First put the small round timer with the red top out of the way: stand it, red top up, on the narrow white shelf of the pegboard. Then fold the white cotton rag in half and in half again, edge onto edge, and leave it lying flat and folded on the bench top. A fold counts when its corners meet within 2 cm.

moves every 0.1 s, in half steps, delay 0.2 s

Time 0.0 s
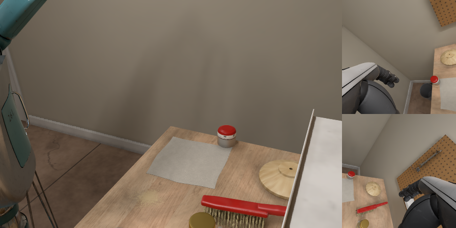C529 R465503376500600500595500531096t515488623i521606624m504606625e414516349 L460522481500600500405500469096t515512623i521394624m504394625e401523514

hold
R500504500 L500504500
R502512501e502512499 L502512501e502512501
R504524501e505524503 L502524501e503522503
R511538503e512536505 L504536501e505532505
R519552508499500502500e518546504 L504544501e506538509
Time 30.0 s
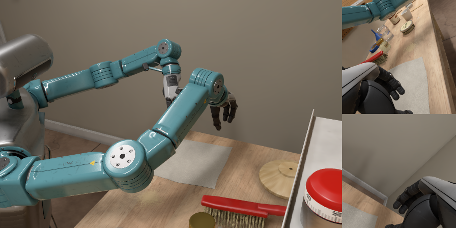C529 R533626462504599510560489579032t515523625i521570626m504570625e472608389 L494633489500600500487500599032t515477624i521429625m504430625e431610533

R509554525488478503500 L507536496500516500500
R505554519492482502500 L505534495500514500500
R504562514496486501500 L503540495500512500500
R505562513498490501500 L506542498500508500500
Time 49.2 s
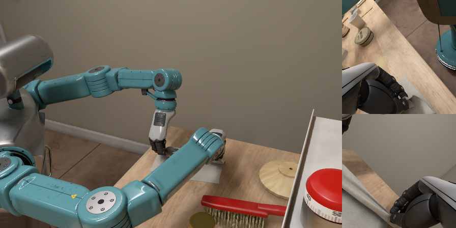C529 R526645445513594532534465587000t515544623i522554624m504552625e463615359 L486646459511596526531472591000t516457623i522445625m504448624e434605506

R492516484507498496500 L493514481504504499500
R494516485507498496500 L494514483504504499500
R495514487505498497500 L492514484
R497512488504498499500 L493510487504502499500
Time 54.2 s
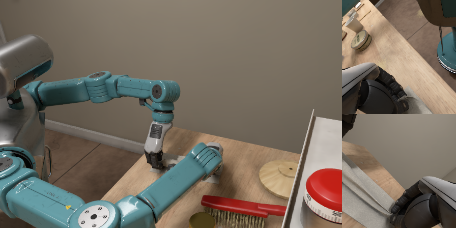C529 R524652438512595528532470590009t515537623i521561625m504561624e460619353 L482651451509597522535476591010t515463623i521439624m504438624e434609502

R496498491475500509500t500496500i500502500m500503500 L497502488483498506500t500504500i500498500e502504516
R498498492475500509500 L496500493483498506500
R499500496485500506500t500501500 L499500496489498505500t500499500
hold
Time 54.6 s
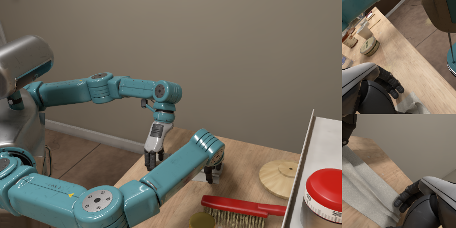C529 R522652435505599511534488593040t515519624i521574625m504574625e462613357 L481652448504599510535489593041t515481625i521426626m504426626e435611505

hold
hold
hold
hold
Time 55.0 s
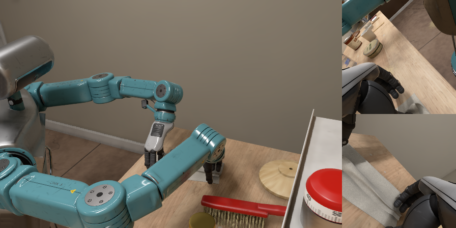C529 R522652434503600506534493594039t515520624i521574625m504574625e463612359 L481652448502600506534493594040t515480625i521426625m504426626e435612506

R501494504 L501494504
R503490510 L502490508
R501492512 L503490510498500501500e497488503
R501498512498500501500 L503494512
R502500514 L505498513496500501500
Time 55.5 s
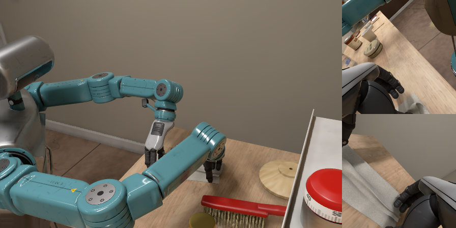C529 R523651435503600506534493594039t515520624i521574625m504574625e464611360 L482651449503600506534493594040t515480625i521426625m504426626e435611507

R505504517497500503500 L506504517494500502500
R506502515 L506502515494500502500
R501500512498500501500 L503500512496500501500
R500502506498500501500 L502504508
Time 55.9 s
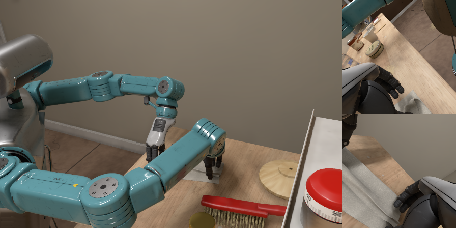C529 R523651438502600505534495594039t515520624i521574625m504574625e465610363 L483650451502600503534496594040t515480625i521426625m504426626e435611508

R502508506 L502508506498500501500
R502512506 L501514504
R501512504 L501516502
R500508500
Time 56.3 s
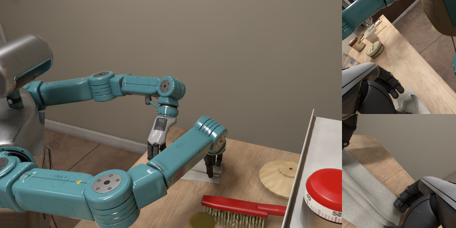C529 R523651440501600503534496594039t515520624i521574625m504574625e466610366 L483651453501600501534498594040t515480625i521426625m504426626e435612510

L500504500
hold
hold
hold
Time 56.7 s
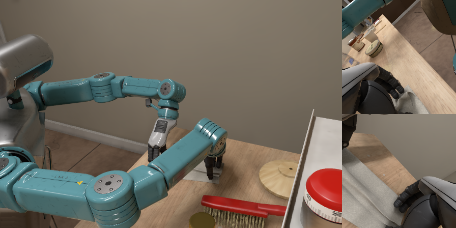C529 R524653440501600503534496594039t515520624i521574625m504574625e466611366 L483653453501600501534499594040t515480625i521426625m504426626e435613511

R500502500
L500502500
R500504500
L500504500
R500502500
R500502500 L500504500
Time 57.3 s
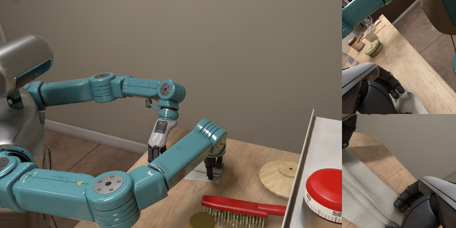C529 R524654440501600503534496594039t515520624i521574625m504574625e466611366 L483653453501600501534499594040t515480625i521426625m504426626e435613511

R500504500
R500504500 L500502500
R500504500 L500502500m500501500
L500504500
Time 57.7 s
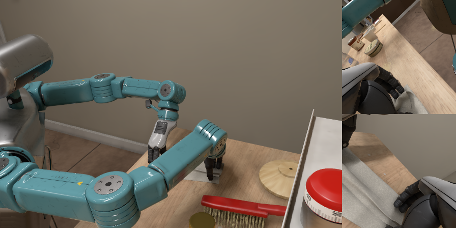C529 R524654440501600504534496594039t515520624i521574625m504574625e466611366 L483654453501600501534499594040t515480625i521426625m504426626e435614511

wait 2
R501504502t500496501i500503500m500503500 Lt500502500i500497500m500498500
R503504503t500490501i500508500m500508500 L501502504t500505500i500494500m500494500
R504504507t500489500 L502502506i500493500m500493500
R504504507t500490500 L502504506i500494500m500494500
R502504508t500492500 L503502503i500496500m501496500
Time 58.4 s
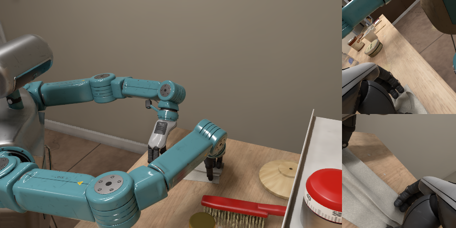C529 R524654441501600503534496594044t515518625i521577626m504577625e467611366 L483654454501600501534499594042t515482625i521424625m504425625e435614511

hold
L500502500
Rt500498500 L500502500m500499500
Rt500503500i500497500m500498500
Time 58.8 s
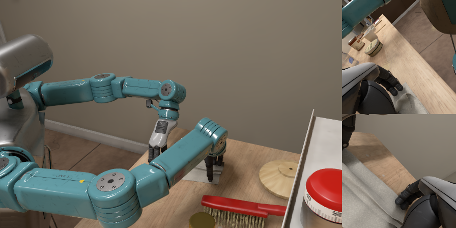C529 R524654442501600503534497594058t515509625i521582625m504582625e467611368 L483654455501600501534499594051t515485625i521419625m505419625e435614512

R500502500t500511499i500493499m500496499 L500500500i501500500
R500494500t501518498i500489499m500494499 L500490500t500499500m500499500
R500484500t501517498i500491499m500494499 L499480502t500494499i500503500m500501500
R500476500t500509499i500494500m500494500 L498470501t501490499i499506500m500503500
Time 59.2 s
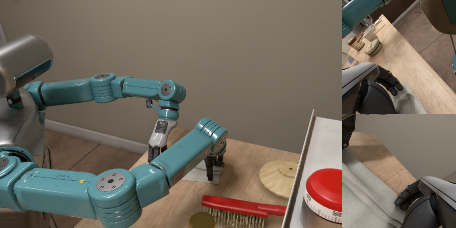C529 R524654442501600503534497594050t515513624i521577625m504579625e467611368 L483654455501600501534499594051t515485625i521419625m505419625e435614512

R500476500t499489501i500510501m500506501 L498470501t501490499i499507500m500504500
R500502500 L500502500t500505500i500499500m500501500
Li500497500
hold
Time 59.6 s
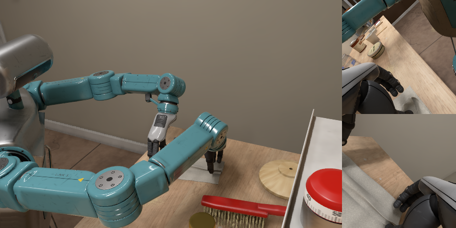C529 R524650442501600504534496594042t515520624i521576625m504578625e467610368 L483649455501600501534499594038t516476624i521425625m505421625e435611511

Rt500498500
hold
Rt500502500i500499500m500499500e504508499 Lt500499500i500501500m500501500e503506505
R503502505t500508500i500493500m500493500 L503502505498500501500t500493500i500507500m500506500
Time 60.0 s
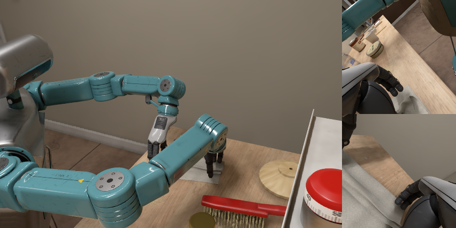C529 R524651442501600503534496594054t515512624i521582626m504582625e467610368 L483651455501600501534499594049t515485624i521421625m505421625e435612512

R505502511498500501500t500512500i500488500m500488500 L508502514496500501500t500488500i500512500m500511500
R506496517t500511500i500488500m500488500 L509498520494500502500t500489500i500512500m500511500
R506500515498500501500t500510500i500487500m500488500 L509500518495500503500t500490500i500512500m500511500e499494498
R508504516496500501500t500509500i500487500m500488500 L513500517495500503500t500491500i500512500m500511500
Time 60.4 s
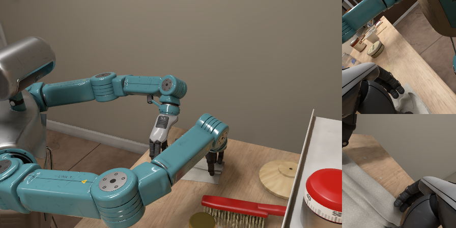C529 R525652444501600503534497594037t515521624i521573626m504573625e468611369 L484651457501600499534500594033t515477624i521430625m505428625e436614513

R508502516t500510500m500488500 L515500519497500503500t500491500i500505500m499510500
R506498517498500501500t500510500i500493500m500494500 L513500519495500503500t500495500i500505500m499505500
R506498515498500501500t500503500m500496500 L511502520m500504500
R505502511t500504500 L508504514496500501500t500501500i500501500m500501500
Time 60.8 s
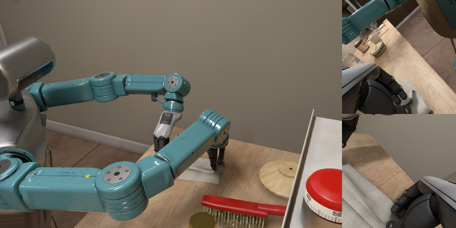C529 R526652447500600501534499594012t515532624i521559626m504559626e469611373 L487651461498600495534505594010t515466624i521441625m504441625e436613512

R502504506t500503499i500496499m500497499 L503506505t500494498i500505498m500503499
R500506500t500502500i500500499m500500499 L502506499t500498500i500501500m500501500
R500506500t500501500 L501508498t500497499i500503499m500501499
Rm500501500 L500508500t501492498i500506498m500503499
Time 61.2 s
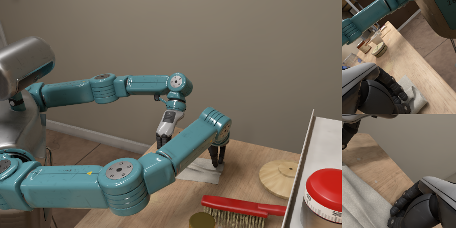C529 R527652449500600500534500594003t515537624i521555625m504556625e470611376 L488652463497600493534508594003t515463623i521445625m504444625e436614510

R500502500 Lt500501501i500499500m500499500
R500502500 L500502500t500499500i500501500m500501500
Lt499504501i500496501m500498501
hold
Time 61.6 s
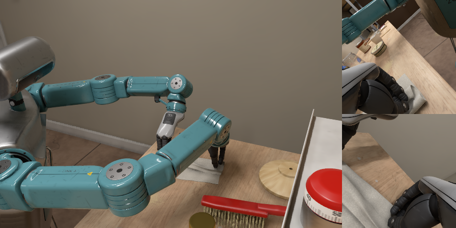C529 R527653449500600500534500594004t515537624i521557625m504557625e470611376 L488653463498600493534507594000t516460623i521446624m504445624e436615510

hold
Lt500501501
Lt500499500
R500502500 L500502500t501495498i500503499m500502499
R500504500 Lt501492497i500505498m500503499
R500504500 L500504500t501495498i500504499
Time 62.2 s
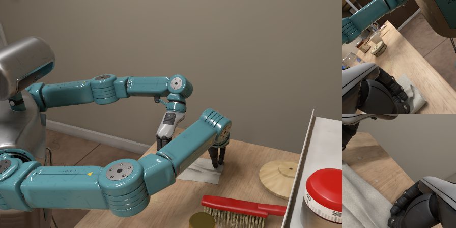C529 R527653449500600500534500594004t515537624i521557625m504557625e470611376 L488653463498600493534507594004t515463624i521443625m504444625e436615510

R500504500 L500504500t499504502i500498501m500498501
L500504500
R500504500 L500504500
R500504500 L500504500
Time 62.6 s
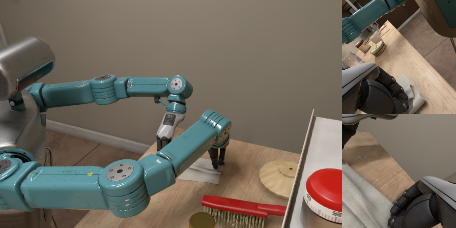C529 R527654449500600500534500594004t515537624i521557625m504557625e470612376 L488654463498600493534507594000t516459623i521446624m504446624e436615510

R500504500 Li500499501
L502504499i500498501
R500504500
L500504500
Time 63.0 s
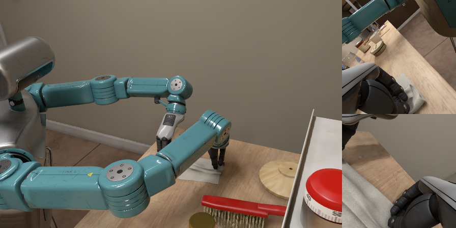C529 R527654449500600500534500594004t515537624i521557625m504557625e470612376 L488654463498600493534507594003t515462624i521445625m504444625e436615511

hold
Lt501501500i500497500
hold
hold
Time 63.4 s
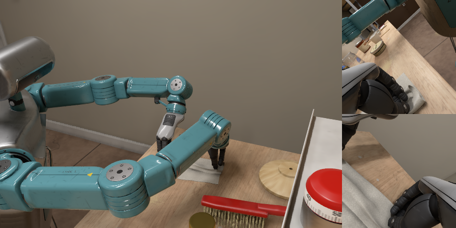C529 R527654449500600500534500594004t515537624i521557625m504557625e470612376 L488654463498600493534507594003t515462624i521445625m504444625e436615511

Lt500502500i500498501
Lm501499501
R499504498t501494500i500505500m500505500 L499502498t500507501i500493501m501493501
R498504492t501487500i500511500m500510500 L498502492502500499500t500514500i500485500m501485500
R496504485t501479499i500515500m500517500 L496504486t500522500i500478500m500479500
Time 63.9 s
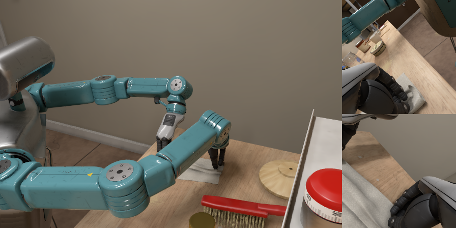C529 R527654449500600500534500594004t515537624i521557625m504557625e470612376 L488654463498600493534507594004t515463624i521444625m504444625e436616511

R495504483t501473499i500517500m500521500 L496502485t501527499i500474499m500475499
R495504483t500475499i500515501m500520500 L496502485502500499500t501525498i500479498m500480498
R496502485t500481499i500511500m500515500 L496502485t501518498i500495499m500494499
R496502486t499488499i500505500 L496502486i500506501m499505501
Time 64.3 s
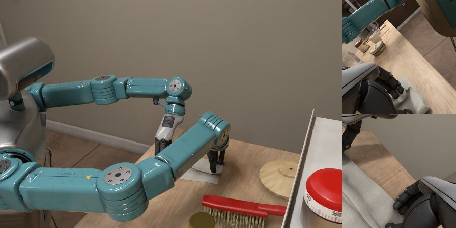C529 R526654447500600500534500594035t516521623i521571625m504572624e470612374 L487654460498600494534507594042t515480624i521422625m505423625e436615511

R498502492t500512501i499492499m500495500 L498502492t500503500i500509502m499508502
Rt501530498i499481497m500487499 Lt500504501i500502501m499499501
Rt502542493i499474494m500482498 Lt500483502i500510499m500503499
R500502500t502532492 Lt501466498i500518497m500508498
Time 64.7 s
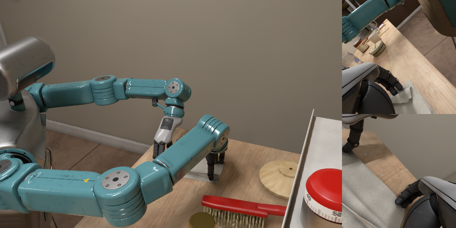C529 R525654444500600500534500594061t516505623i521579625m504585624e469613371 L487654458498600495534506594062t516497622i521420625m504420625e436615510

Rt501516496i500489498m500490499 Lt502458493i500523494m501512497
Rt500500501i500497501m500494500 Lt503467491i499519495m500513498
Rt499496503i500498502m500496501 Lt502482494i499513496m500512498
Ri500498501m500497501 Lt500496500i500506500m500509500
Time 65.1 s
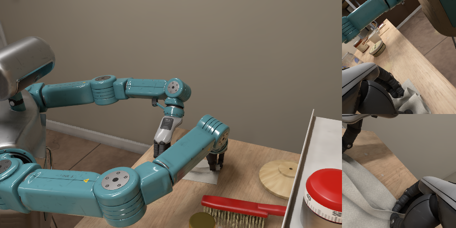C529 R525655444500600500534500594004t517542618i520556621m504567622e469613371 L487654458498600495534505594022t516469622i521437623m504427623e436615510

Rt499496502i500499501 Lt500502502i500504501
Rt499496502i500500501m500498501 Lt500504502i500503501m500502502
Rt499495502i500501501 Lt499504502
Ri501502501 Lt499505502i500501501m500501501
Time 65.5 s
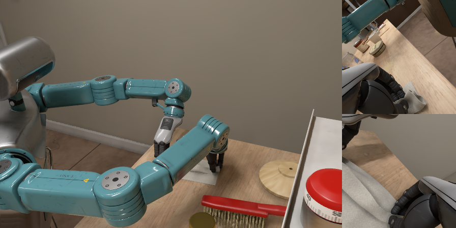C529 R525654444500600500534500594005t516538621i520555623m504562624e469613371 L487654458498600494534506594004t517460620i521443623m504438623e436616510

Rt500497501 Lt499504502
Rt500497501 Lt500504502i501499501m500501501
Ri500501501m500500501
Rt500498501 Lt500502501
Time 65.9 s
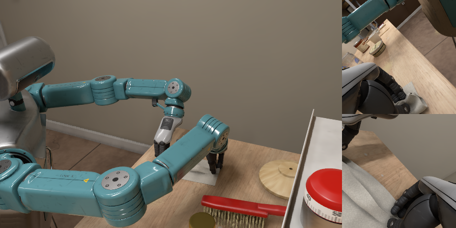C529 R525654444500600500534500594010t516533623i521556624m504561624e469613371 L487654458498600494534506594009t516466623i520444624m504439624e436616510

Lm500501500
hold
Rm500499500 Li500500501
R500498500 L500496500t500502500
R500488500 L498484501
R500476500 L498476501t500501500m500501500
R500470500i500499500 L500472500
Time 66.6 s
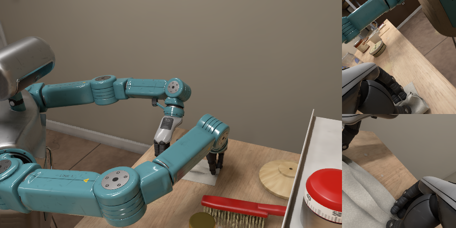C529 R525654444500600500534500594012t515531624i521557625m504560625e469612371 L487654458498600495534506594012t515469624i521443625m504440625e436615510

R500470500t500499500i500506500m500503500 L502472499
R500472500t500494500i500512500m500509500 L502474499t500501501i500494500m500496500
R500478500t500488500i500517500m500514500 L501480502t500506500i500488500m500490500
Rt500486500i500516500m500515500 L500490500t500512500i500483500m500485500
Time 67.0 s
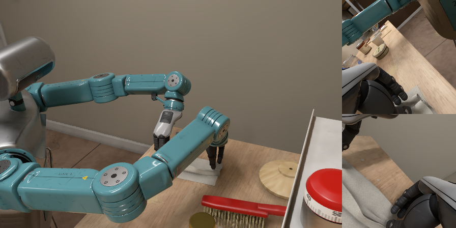C529 R525648444500600500534500594015t515531624i521560625m504561625e469610371 L487648458498600494534506594012t515469624i521443625m504441625e436612508

Ri500510500 L500498500t500513500i500484500m500485500
Li500490500
hold
Lt500502500
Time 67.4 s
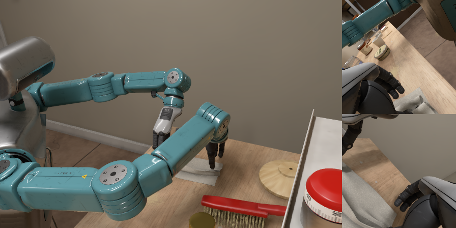C529 R525646444500600500534500594045t515517624i521577625m504577625e469609372 L487646458498600494534506594041t515481624i521425625m504425625e435611507

Rt500504500i500499500m500499500 L500500500t500495500i500502500m500501500
R500500500500502500500t500507500i500496500m500496500 L502500501500496500500t500494500i500505500m500504500
R502498499500506500500t500506500 L504498501499492502500i500505500
R501498498502508499500t500505500i500496500m500496500 L509498502497488503500t500496500i500505500m500504500
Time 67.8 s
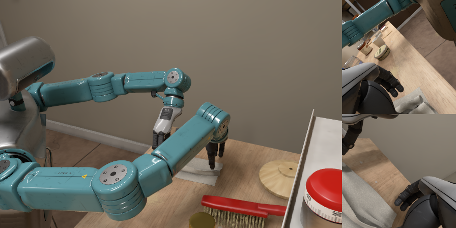C529 R525646444500600500534500594045t515518624i521577625m504578625e469609372 L487646458498600494534506594043t515481624i521423625m504423625e435611507

R499498498504512501500t500504500i500496500m500496500 L513498503497484503500t500496500i500505500m500504500
R497500497506514500500i500496500m500496500 L516496506495482503500i500505500m500504500
R497500497506516500500t500504500i500496500m500496500 L516496506493480504500t500496500i500505500m500504500
R497500497506516500500t500504500i500496500m500496500 L518496506493478504500t500496500i500505500m500504500
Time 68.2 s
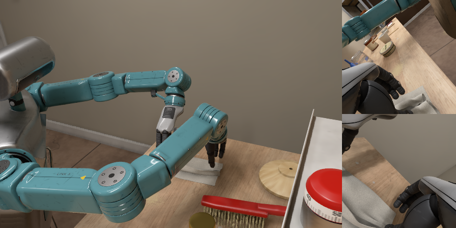C529 R525645444500600502541498591033t515524624i521572625m504572625e468609370 L489645458497600492524508597031t515476624i521430625m504428625e435611509

R497500497506518500500t500504500i500496500m500496500e491492482 L518496506495476503500t500496500i500505500m500504500
R497500497506518500500t500504500i500496500m500496500 L518496506495476505500t500496500i500505500m500504500
R497498497506516500500t500504500i500496500m500496500 L518498506493478506500t500496500i500506500m500504500
R499500496504516501500t500504500i500496500m500496500 L518500506493478504500t500496500i500506500m500504500
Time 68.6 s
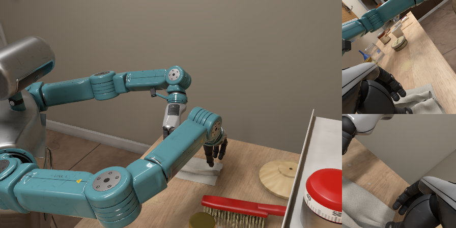C529 R525645443500600507552494585024t516528624i521567625m504567625e466609366 L492644459495599487508513599022t515471624i521436626m504433625e435612513

R499500496504516501500t499504500i500496500m500496500 L520500507493478504500t500496500i500506500m500504500
R497498497506516500500t499504500i500496500m500496500 L518496506493478504500t500496500i500506500m500504500
R499500496506518500500t500504500i500496500m500496500 L518496504495478503500t500496500i500506500m500504500
R499502496506518500500t500504500i500496500m500496500 L516500504495478503500t500496500i500506499m500504500e497500530
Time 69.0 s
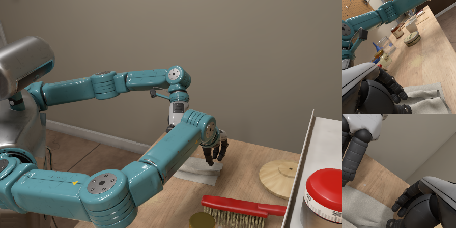C529 R524645443501599510562491578014t515533624i521562625m504562625e465608363 L496644460494598481491518598011t516467624i521443626m504438625e435613516

R498500499506516500500t500505500i500496500m500496500 L516502504493478504500t499495500m500505500
R497498497506516500500t500505500i500496500m500496500 L515500502493476504500t499495500i500502500m500505500
R497498497506516500500t500505500i500495500m500496500e494490491 L516498504493478504500t500495500m500505500
R497498497504518501500t500504500i500495500m500496500 L516498504493478504500t500495500m500505500
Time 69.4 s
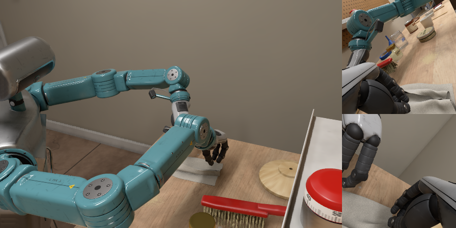C529 R524645442502599515571488569004t515538625i521557625m504557625e463608360 L500644461495597476475522594000t515462625i521449625m504444625e435614521

R499498498504518501500i500495500m500495500 L518500504493478504500t501492498i499505498m500502499
R499500498506516500500t500503499i500498499m500499500 L519500503495478503500t502481492i498513494m500505497
R499502498506516500500t501514495i499491496m500497498 L519500501495478503500t503474488i498517492m500507496
R499500498506516500500t503527488i498484492m500493496 L520502497493478506500t506465480i498525487m501510495
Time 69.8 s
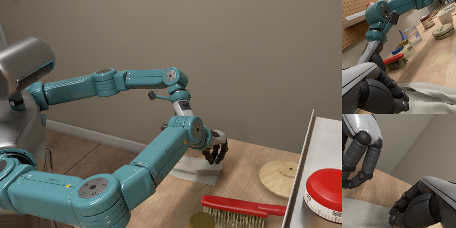C529 R524645442504598519580486559000t515541625i521553626m504552625e462607358 L503643461496595470459525587000t515458625i521449626m504448625e434615526

R498500499506518500500t505536480i498476488m501489494 L523506492493476506500t506466481m501510495
R499500496506518500500 L528506487495476503500t506468481
R499500498504516501500 L529504484495478503500i497524487
R498500501504516501500i499476487 L528504482493478504500t506470483i497522488m500509495
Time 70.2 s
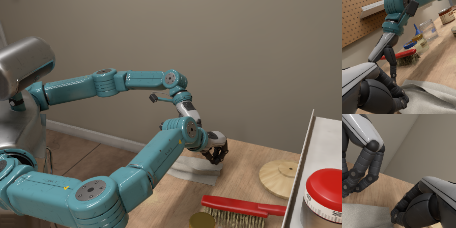C529 R523645442506597523586483547000t513546623i519552625m505551624e461607357 L508644460498594466443527578000t513454623i521450625m505449624e434616527

R498500501506516500500i498477487 L528506482493478504500i497523488
R499500498506518500500 L526506481495478503500i497522488
R499502498504518501500 L524508479495478503500t506471484
R498502501504516501500i497478488e499492502 L518508483493478504500i497521488e501492496
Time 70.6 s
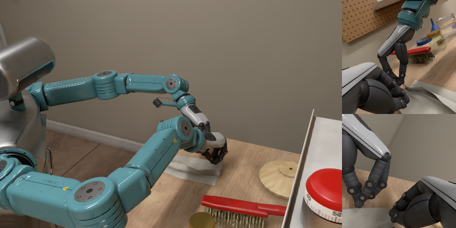C529 R523645441509596526592482536000t514547623i521551625m506551624e461607356 L514645456500592461431528567000t513453623i522451625m505449624e435616523

R498500501506514500500 L513508486493478504500
R500510500504510501500 L509510494495480503500t506470483i497522488
R502526499 L505518497496486501500t507469482i497523488m500510495
R502534499 L502526501498492501500
